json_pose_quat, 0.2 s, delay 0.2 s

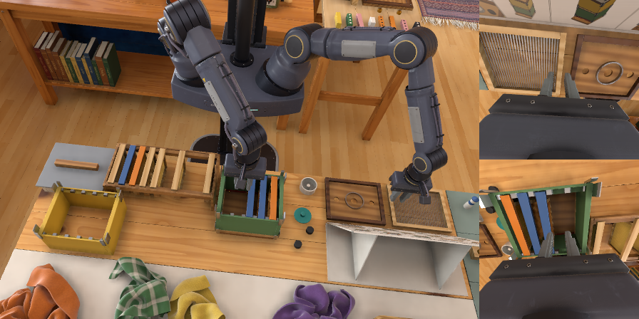R 480 54 166, 1 0 -100, 0 -100 0, 23. L 400 566 60, 0 0 -100, 0 -100 0, 21. Camera 1058 42 1122, -57 -1 -82, -9 99 6
{"right": {"position": [0.480, 0.054, 0.166], "rotation": [0.002, 1.000, 0.001, 0.003], "gripper": 0.023}, "left": {"position": [0.400, 0.566, 0.060], "rotation": [0.000, 1.000, -0.001, -0.001], "gripper": 0.021}}

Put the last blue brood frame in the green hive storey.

{"right": {"position": [0.461, -0.042, 0.173], "rotation": [0.002, 1.000, 0.001, 0.002]}, "left": {"gripper": 0.031}}
